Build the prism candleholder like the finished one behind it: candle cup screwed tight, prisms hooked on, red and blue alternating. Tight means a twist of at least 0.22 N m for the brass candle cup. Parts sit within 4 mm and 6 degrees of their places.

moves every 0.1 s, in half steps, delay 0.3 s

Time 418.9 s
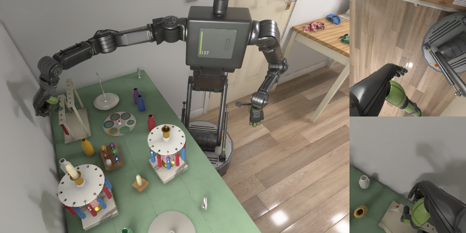C547 R365662413514599507409516460011t517528607i517566608m507543574r490540566l478539560e418618486 L614733474517562576490424564096t515512623i521394624m504394625r487393622l472396602e648671513

R499552526
R501540513
R502522504
hold
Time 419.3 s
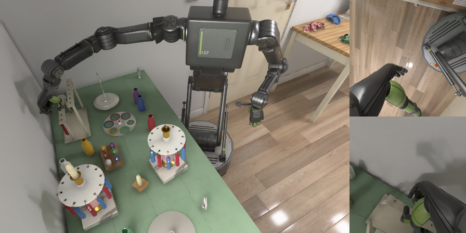C547 R358674427516599506409517463011t517528607i517566608m507543574r490540566l478539560e416618496 L614733474517562576490424564096t515512623i521394624m504394625r487393622l472396602e648671513

hold
R503496500
hold
R500502497
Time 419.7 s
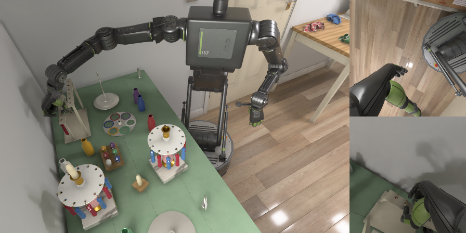C547 R358680428516598506409517463011t517528607i517566608m507543574r490540566l478539560e417619496 L614733474517562576490424564096t515512623i521394624m504394625r487393622l472396602e648671513

R498506496
R499508494
R500508497
hold
hold
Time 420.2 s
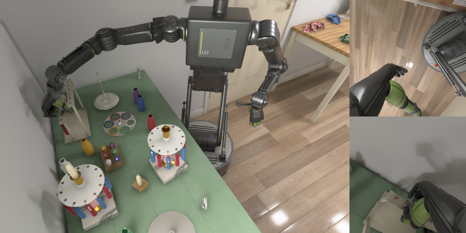C547 R358681428516598506409518463011t517528607i517566608m507543574r490540566l478539560e417620496 L614733474517562576490424564096t515512623i521394624m504394625r487393622l472396602e648671513

R503498500
hold
R503498500500502500500
hold
Rt501505500i501495500
hold
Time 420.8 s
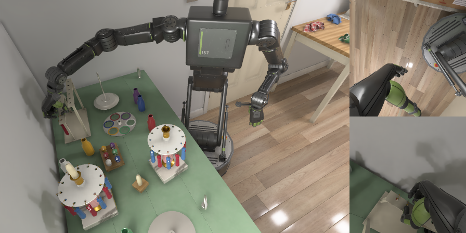C547 R358683428516598506409517463011t517528607i517566608m507543574r490540566l478539560e417620495 L614733474517562576490424564096t515512623i521394624m504394625r487393622l472396602e648671513

Ri501495500
Ri500495500
Rt500501500i500495500
Rt500498500i501495500
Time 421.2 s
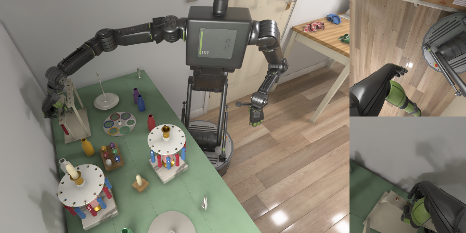C547 R358682428516598506408518464007t518531607i518562608m507543574r490540566l478539560e417620495 L614733474517562576490424564096t515512623i521394624m504394625r487393622l472396602e648671513

Rt500499499i500499499
Rt500502498i501497498m500500499r500501499l501501499
Rt500504498i500496497m500500497r500500497l501500497
Rl501501497
